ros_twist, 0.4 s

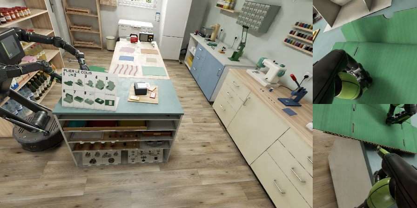R 411 -154 907, -20 -17 -97, 73 63 -26, 90, tips 15 -12 123, 27 145 95, 6 40 64, -10 38 59, -21 37 54. L 604 23 877, 0 -1 -100, -44 90 -1, 0, tips 14 -46 122, 21 -50 125, 5 -49 125, -13 -51 121, -27 -53 109. Base. Camera 1001 -1381 1701, 21 75 -63, 98 -17 12

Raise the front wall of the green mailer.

right_twist: {linear: {x: 0.021, y: -0.003, z: 0.003}, angular: {x: 0.01, y: 0.00, z: 0.02}}
right_gripper: {position: 0.092}
right_thumb: {thumb_x: 0.000, thumb_y: 0.000, thumb_z: 0.000}
right_index: {index_x: 0.000, index_y: 0.006, index_z: -0.010}
right_middle: {middle_x: 0.000, middle_y: 0.000, middle_z: 0.000}
right_ring: {ring_x: 0.000, ring_y: 0.000, ring_z: 0.000}
right_little: {little_x: 0.000, little_y: 0.000, little_z: 0.000}
left_twist: {linear: {x: -0.001, y: 0.003, z: -0.010}, angular: {x: 0.00, y: 0.00, z: -0.01}}
left_gripper: {position: 0.000}
left_thumb: {thumb_x: 0.000, thumb_y: 0.000, thumb_z: 0.000}
left_index: {index_x: 0.000, index_y: 0.000, index_z: 0.000}
left_middle: {middle_x: 0.000, middle_y: 0.000, middle_z: 0.000}
left_ring: {ring_x: 0.000, ring_y: 0.000, ring_z: 0.000}
left_little: {little_x: 0.000, little_y: 0.000, little_z: 0.000}
cmd_vel: {linear: {x: 0.000, y: 0.000}, angular: {z: 0.000}}
